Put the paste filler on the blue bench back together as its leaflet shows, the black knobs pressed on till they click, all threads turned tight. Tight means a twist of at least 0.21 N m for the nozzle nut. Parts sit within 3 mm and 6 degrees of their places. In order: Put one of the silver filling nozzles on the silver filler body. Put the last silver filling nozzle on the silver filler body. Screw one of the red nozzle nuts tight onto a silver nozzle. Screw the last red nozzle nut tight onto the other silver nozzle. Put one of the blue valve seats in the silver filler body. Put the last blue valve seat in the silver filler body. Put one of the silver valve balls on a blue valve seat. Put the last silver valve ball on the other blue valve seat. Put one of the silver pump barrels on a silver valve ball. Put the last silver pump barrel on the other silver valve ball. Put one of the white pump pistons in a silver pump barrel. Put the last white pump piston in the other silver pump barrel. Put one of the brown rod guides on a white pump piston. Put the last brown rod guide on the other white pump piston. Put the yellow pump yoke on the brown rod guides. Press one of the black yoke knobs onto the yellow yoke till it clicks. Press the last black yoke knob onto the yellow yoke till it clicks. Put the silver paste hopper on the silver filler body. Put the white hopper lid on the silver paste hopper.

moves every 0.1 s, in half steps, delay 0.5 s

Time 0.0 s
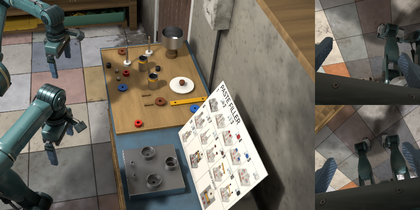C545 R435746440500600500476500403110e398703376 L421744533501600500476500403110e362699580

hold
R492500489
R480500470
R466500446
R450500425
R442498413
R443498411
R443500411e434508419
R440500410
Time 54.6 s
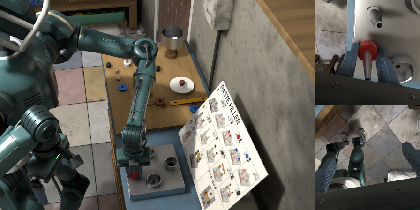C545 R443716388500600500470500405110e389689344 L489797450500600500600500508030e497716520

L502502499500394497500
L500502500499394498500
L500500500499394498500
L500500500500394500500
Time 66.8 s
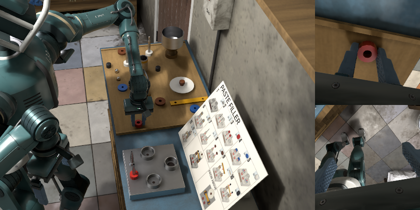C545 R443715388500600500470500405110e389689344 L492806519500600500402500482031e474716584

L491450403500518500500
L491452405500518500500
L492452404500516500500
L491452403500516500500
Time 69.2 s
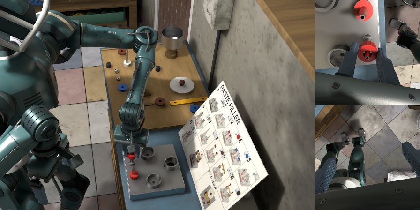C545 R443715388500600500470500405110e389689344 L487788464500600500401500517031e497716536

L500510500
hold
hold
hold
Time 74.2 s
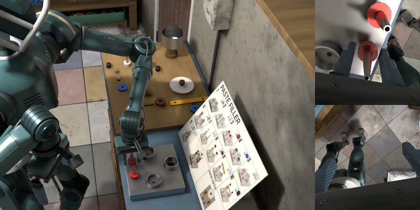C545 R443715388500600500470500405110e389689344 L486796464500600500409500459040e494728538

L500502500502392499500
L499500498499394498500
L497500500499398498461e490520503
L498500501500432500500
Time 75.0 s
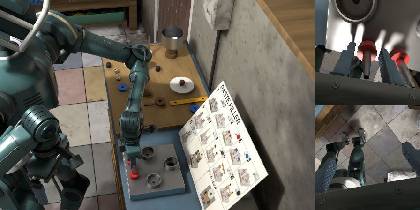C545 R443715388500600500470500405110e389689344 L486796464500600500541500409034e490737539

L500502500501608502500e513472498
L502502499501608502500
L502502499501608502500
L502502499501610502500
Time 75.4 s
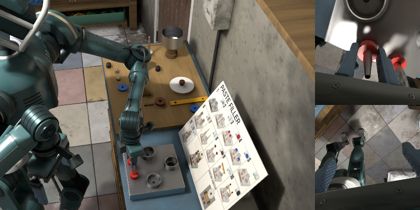C545 R443715388500600500470500405110e389689344 L486796464500600500524500403031e491736539

L502502499501610502500
L502502499501608502500e510474493
L502502499500608503500
L500502497500608503500
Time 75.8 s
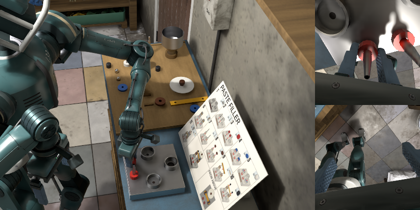C545 R443715388500600500470500405110e389689344 L486796464500600500448500415031e493731539

L500500497500608503500
L500500497498608501500
L499500498498608501500e506478491
L499500498501610502500
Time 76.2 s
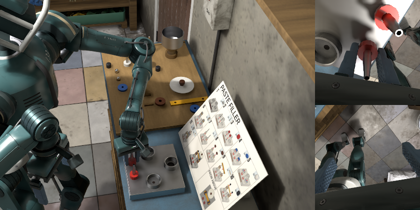C545 R443715388500600500470500405110e389689344 L486797464500600500402500479031e495726537

L499500498501610502500
L499500498500608503500
L500500500501608502500
L500500500501610502500e504480492
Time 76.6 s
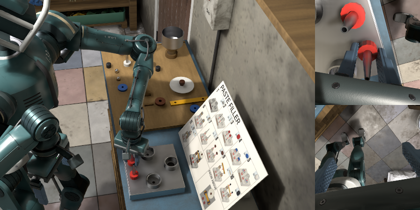C545 R443715388500600500470500405110e389689344 L487797464500600500416500555031e496722536

L500500500501608502500
L500500500501608502500
L500500500501608502500
L498500501503608500500e503482488
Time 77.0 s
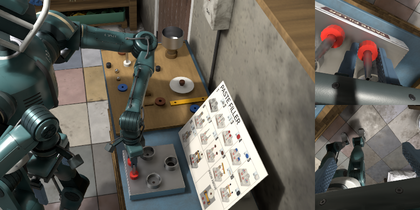C545 R443715388500600500470500405110e389689344 L487797464500600500482500598031e496719535

L501500502503608500500
L501500502501610502500
L501500502501604502500
L501500502500568500500
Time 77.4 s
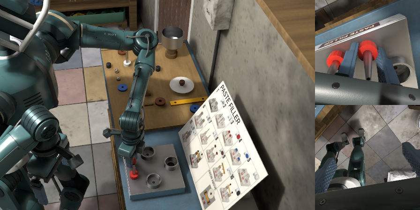C545 R443715388500600500470500405110e389689344 L486797464500600499558500582031e497715534

L501500502500528500500
hold
hold
L501500502500454500510e500498500
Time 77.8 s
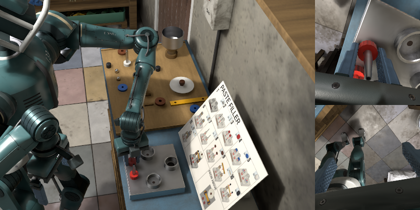C545 R443715388500600500470500405110e389689344 L486797464500600500599500517031e498712532

L501500502502410499509
L501500502500392500500
L500500500499392498500
L500498500499392498500
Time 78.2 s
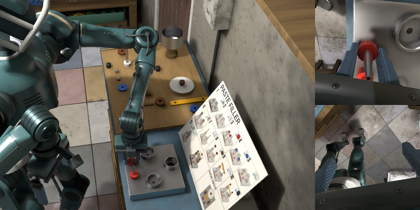C545 R443715388500600500470500405110e389689344 L486797464500600500600500504031e498712532

L498500501500392500500e498512504
L500500500500392500500
L500500500500392497500
L500500500500392497500
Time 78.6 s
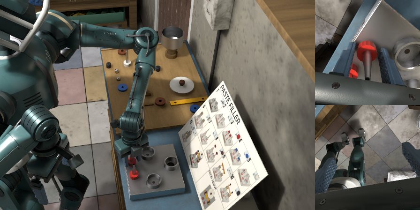C545 R443715388500600500470500405110e389689344 L487797464500600500573500569040e497714533

L499500498499392498500
L500500500500392500500e497514502
L500502500500392500500
L500502500500392500500
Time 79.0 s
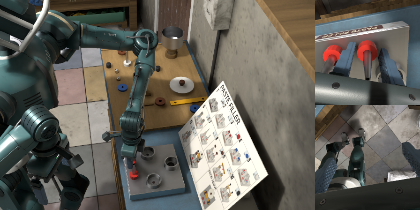C545 R443715388500600500470500405110e389689344 L486797464500600500502500600040e497717535

L500500500500392497500
L500500500500392497500
L499500498499392498500e495518506
L500500500500392500500
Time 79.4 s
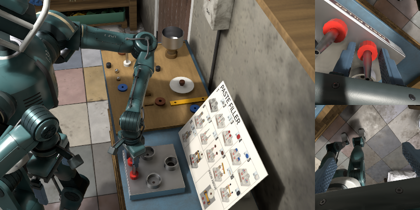C545 R443715388500600500470500405110e389689344 L486797464500600500430500571040e496721536

L500500500500392500500
L500502500499392498500e494518505
L500500500500392497500
L499500498499392498500
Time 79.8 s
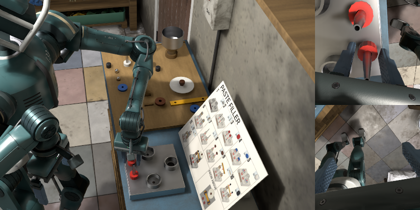C545 R443715388500600500470500405110e389689344 L486797464500600500400500499040e495726537

L499500498499392498500e492520503
L498500501500392500500
L500500500500392500500
L500500500499392498500
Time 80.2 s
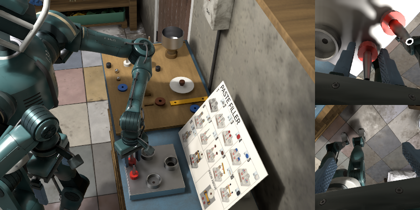C545 R443715388500600500470500405110e389689344 L487797464500600500431500428040e493730538

L500500500500400497460e491518501
L500500500500436500500
L500500500500484500500
L500502500500542500500
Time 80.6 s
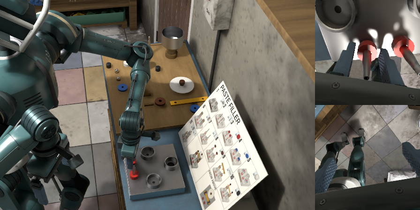C545 R443715388500600500470500405110e389689344 L486797464500600500504500400040e491735539

L500502500500586500500
L500502500501606502500
L500502500501610502500e514472495
L500502500501608502500
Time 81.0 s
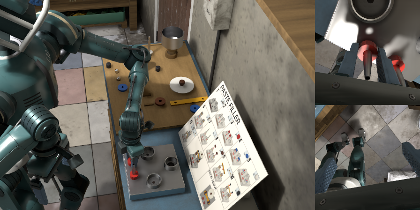C545 R443715388500600500470500405110e389689344 L486797464500600500548500412030e490737539

L500502500501608502500
L500502500501608502500
L500500500501608502500
L500500500501608502500e509474491
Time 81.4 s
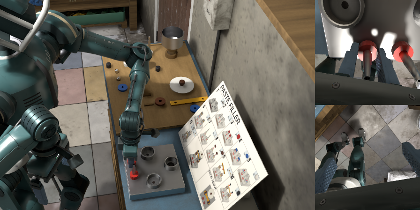C545 R443716388500600500470500405110e389689344 L486797464500600500480500402030e492733539

L500500500501608502500
L500500500501610502500
L500500500501610502500
L500500500501608502500
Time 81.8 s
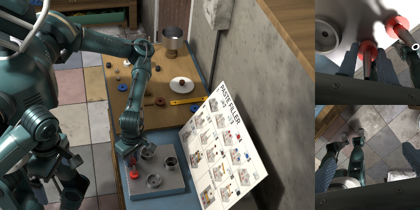C545 R443715388500600500470500405110e389689344 L486797464500600499416500446030e494729538

L500500500501608502500e506480491
L500500500501608502500
L500500500502608503500
L500500500502608503500e505482489
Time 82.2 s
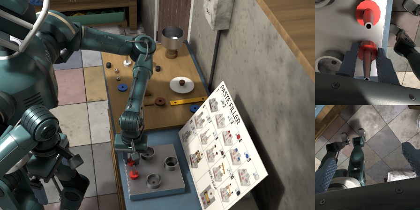C545 R443715388500600500470500405110e389689344 L486797464500600500403500523030e495724537

L500500500502610503500
L500500500501608502500
L500500500501608502500e504480492
L500500500503610500500
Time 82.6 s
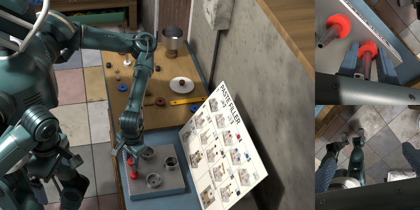C545 R443715388500600500470500405110e389689344 L486797464501600500448501586030e496720536

L501500502503610500500
L501500502503608500500
L501500502503608500500
L501500502501608502500e503478490
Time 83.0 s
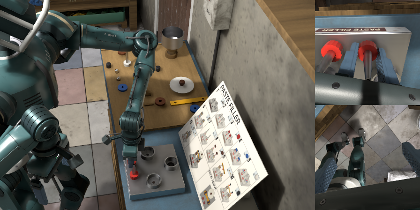C545 R443715388500600500470500405110e389689344 L486797464500600499525501597030e497716534

L501500502501602502500
L501500502501564502500
L501500502500524500500
hold
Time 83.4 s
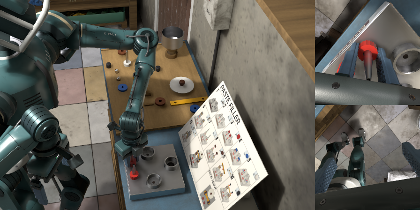C545 R443715388500600500470500405110e389689344 L486797464500600500587500549030e497714533

hold
L501500502500454500510
L501500502500410500509
L500500500499392498500
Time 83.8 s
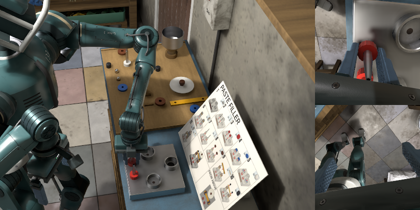C545 R443715388500600500470500405110e389689344 L486797464500600500600500502030e498711532

L500500500502392499500
L500500500500392500500e498510501
L500500500499392498500
L500500500499392498500
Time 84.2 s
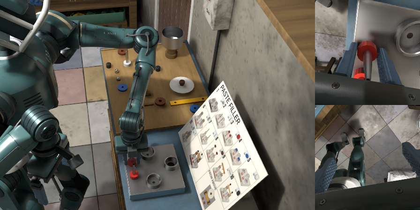C545 R443715388500600500470500405110e389689344 L486797464500600500594500533039e498713533

L500500500500392500500
L500500500502392499500
L499500498500392497500
L499500498500392497500e498510504
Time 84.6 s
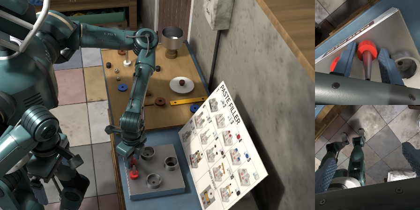C545 R443716388500600500470500405110e389689344 L486797464500600500542500591039e497715534

L498500501499392498500
L500500500499392498500
L500502500500392500500
L500500500500392500500
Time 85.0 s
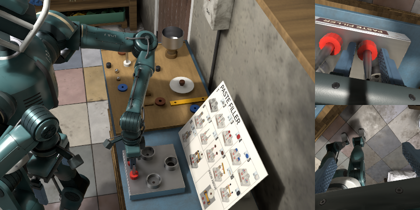C545 R443715388500600500470500405110e389689344 L487797464500600500465500593039e496720535

L500500500500392500500e495516504
L500500500499392498500
L500500500500392497500
L497500500502392499500
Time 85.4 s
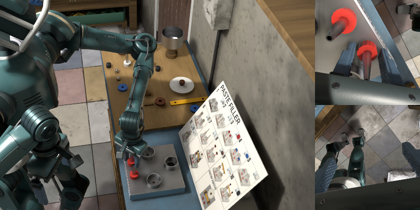C545 R443715388500600500470500405110e389689344 L486797464500600500408500540039e495723536

L499500498499392498500e494518502
L500502500499392498500
L500500500499392498500
L500500500499392498500
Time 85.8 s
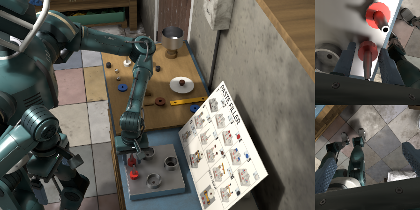C545 R443715388500600500470500405110e389689344 L486797464500600500407500462039e494727538

L500500500500392500500e491520501
L500500500500392500500
L500500500499400498461
L499500498499438498500
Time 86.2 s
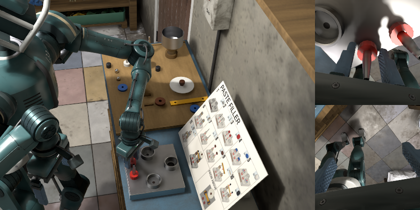C545 R443715388500600500470500405110e389689344 L486797464500600500462500407039e492732539

L500500500500486500500
L500500500501542502500
L500500500501584502500e512476496
L500500500500606500500
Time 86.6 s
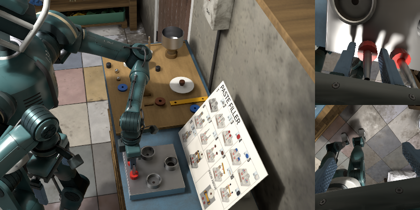C545 R443715388500600500470500405110e389689344 L486797464500600500538500408037e490737539

L500500500500610500500
L500500500501608502500
L500500500501608502500e510474493
L500500500501608502500
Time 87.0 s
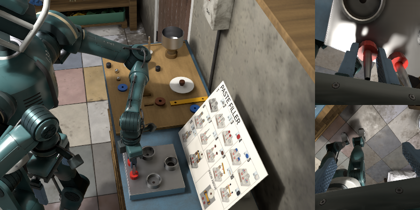C545 R443715388500600500470500405110e389689344 L486797464500600500518500402030e491735539

L500500500501608502500
L500500500501608502500
L500500500500610503500e508476494
L500500500500610503500
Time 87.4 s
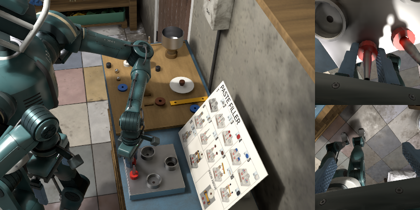C545 R443715388500600500470500405110e389689344 L486797464500600500441500419030e493730538

L500500500501608502500
L500500500501608502500
L500500500501608502500e506480491
L500500500501608502500
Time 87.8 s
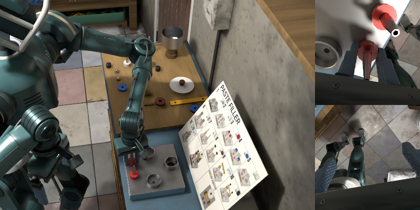C545 R443715388500600500470500405110e389689344 L486797464500600500401500486030e495726537

L500500500501608502500
L500500500502610503500
L500500500502610503500e505480489
L500500500501608502500
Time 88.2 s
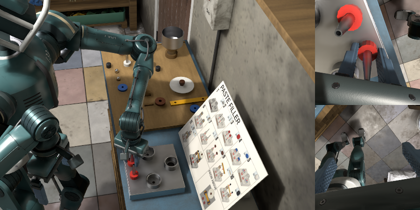C545 R443715388500600500470500405110e389689344 L486797464501600500421500561030e496722536

L500500500500608500500
L500500500500608500500
L501500502501610502500e503482490
L501500502501608502500
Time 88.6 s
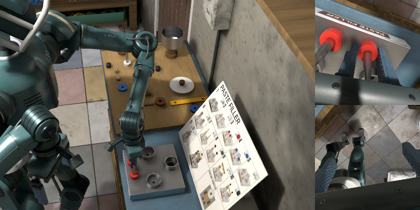C545 R443715388500600500470500405110e389689344 L486797464500600500489500599030e497718535

L501500502501608502500
L501500502500608500500
L501500502500602500500e503480493
L501500502501564502500
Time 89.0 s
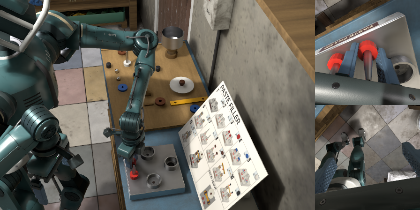C545 R443715388500600500470500405110e389689344 L486797464500600500563500577030e497715533

L501500502501524502500
hold
L501498502500500500500
hold
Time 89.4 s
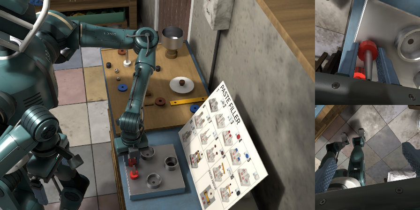C545 R443716388500600500470500405110e389689344 L486798464500600500599500510030e498712532

L501498502500492500510
L501498502500458500509
L501500502500420500500
L500502500499402498500
L499500498500400497500
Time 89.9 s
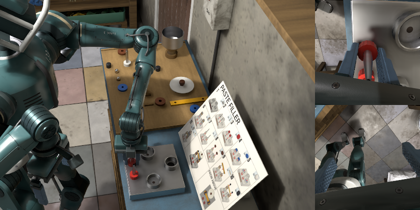C545 R443715388500600500470500405110e389689344 L486798464500600500600500500030e498711531

L499500498500400500500e498510501
L502500499500398500500
L500500500500398500500
L498500501500398497500
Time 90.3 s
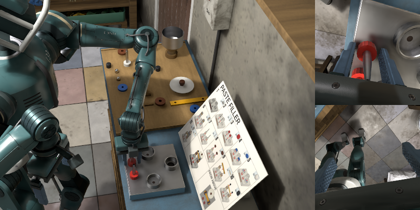C545 R443715388500600500470500405110e389689344 L487797464500600500593500538039e497713533

L498500501500398497500
L500500500499398498500e498512504
L500500500499398498500
L500500500500406500461
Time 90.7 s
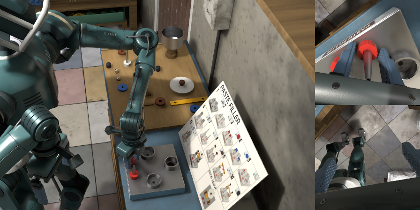C545 R443715388500600500470500405110e389689344 L486798464500600500542500591039e497716534

L500500500500442500500
L500500500500484500500
L500500500500516500500
L500500500500538500500
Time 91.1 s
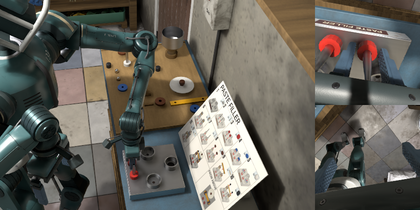C545 R443716388500600500470500405110e389689344 L487797464500600500469500595039e496719535

L500500500500550500500
L500500500500554500500
L500500500501556502500
L500500500501558502500e503488493
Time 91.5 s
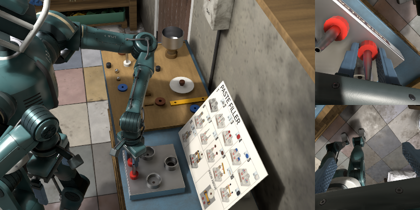C545 R443715388500600500470500405110e389689344 L486797464500600500440500580030e496720535

L500500500501558502500
L500500500501556502500
L500500500501556502500
L500500500500498500500
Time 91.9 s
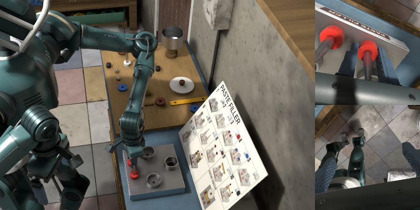C545 R443715388500600500470500405110e389689344 L487797464500600500472500596030e496719535

hold
hold
hold
hold
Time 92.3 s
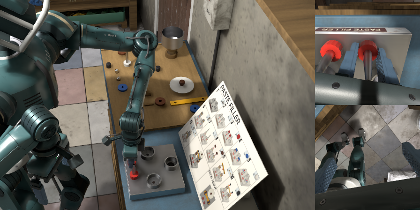C545 R443715388500600500470500405110e389689344 L486797464500600500513500599030e497717534

L500500500500534500500
L500500500500562500500
L500500500500550500500
L500500500500522500500
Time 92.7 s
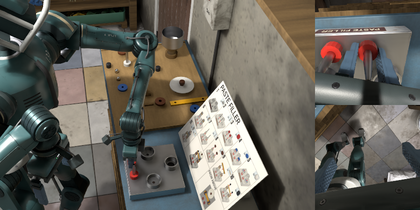C545 R443715388500600500470500405110e389689344 L487797464500600500508500600030e497718535

hold
hold
L498498501500504500514
hold
